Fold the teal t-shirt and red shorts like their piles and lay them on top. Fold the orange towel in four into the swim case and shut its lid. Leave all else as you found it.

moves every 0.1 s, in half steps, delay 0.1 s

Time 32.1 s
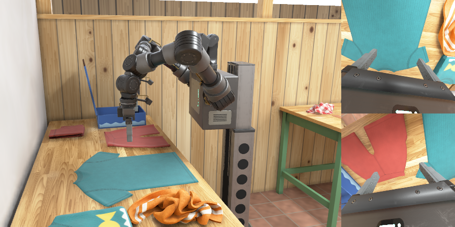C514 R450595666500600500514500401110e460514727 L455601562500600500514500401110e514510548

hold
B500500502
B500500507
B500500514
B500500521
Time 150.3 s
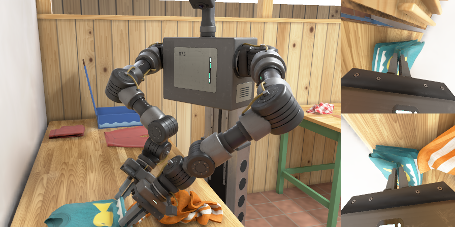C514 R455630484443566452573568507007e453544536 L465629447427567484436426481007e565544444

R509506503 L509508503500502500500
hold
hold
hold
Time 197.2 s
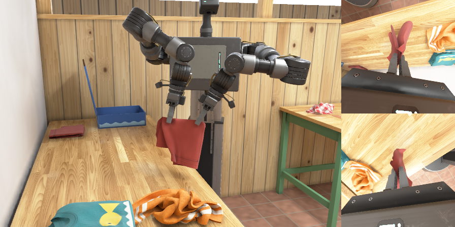C514 R494590572478597496518508598008e461486586 L524589567450587499485490402007e617532554

B534500499
B521500499
B508500499
B502500496
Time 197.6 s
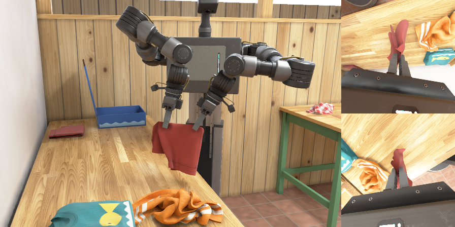C514 R492590559478597496518508598008e459486576 L521590554450587500484490402007e615532545

B501500489
B502500481
B504500474
R495502496 L495502496500502500500 B505500467
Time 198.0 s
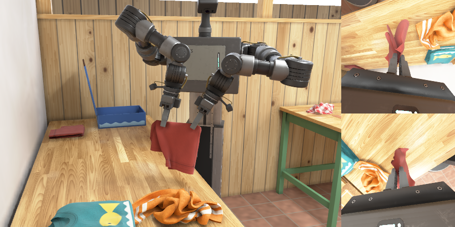C514 R489589562477597496521509597008e456486578 L518589555450587500481490402007e611532542

B506500460
B507500454
B508500449
R498500501 B508499444
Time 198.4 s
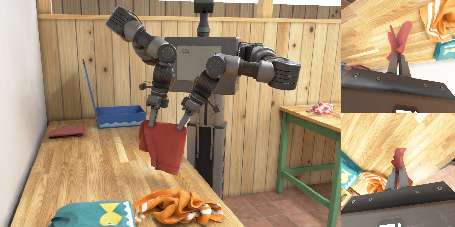C514 R476589566477597499532509594008e446486586 L504589556450587507469490405007e595532532

B509499437
B510499434
R498500504500502500500 B511499430
B512499426
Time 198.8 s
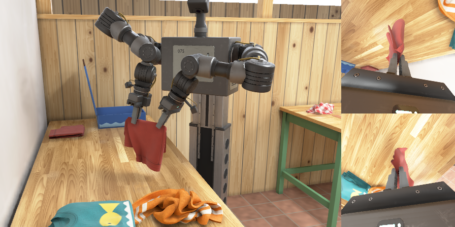C514 R454589578478597504551509585008e427486607 L480589562453587517450490414007e560532518

L499500503 B512499422
B512499420
B512499418
B513499418
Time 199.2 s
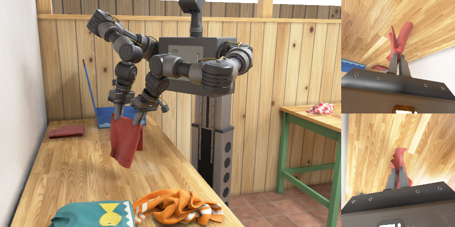C514 R433589596479597509571509570008e414486631 L454590575458587528431490429007e521532513

B513499418
R500498500 B513499417
B512499417
L501498502 B512499418
